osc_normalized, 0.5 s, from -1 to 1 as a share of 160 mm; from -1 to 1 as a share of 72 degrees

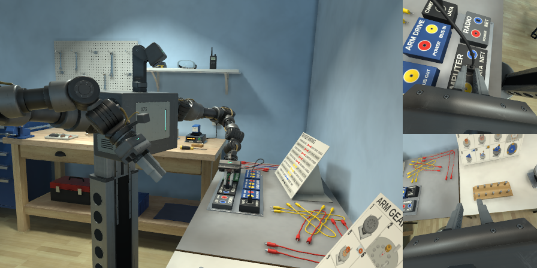R 472 -364 279, 64 30 -71, 42 -91 0, 32. L 366 278 48, 23 -64 -73, -94 -34 0, 17. Base. Camera 947 -925 513, -52 84 -16, 85 53 3

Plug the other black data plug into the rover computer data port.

[0.000, 0.000, 0.000, 0.000, 0.000, 0.000, 0.41, -0.004, -0.003, -0.005, 0.005, 0.006, 0.000, 0.46, 0.000, 0.000, 0.000]
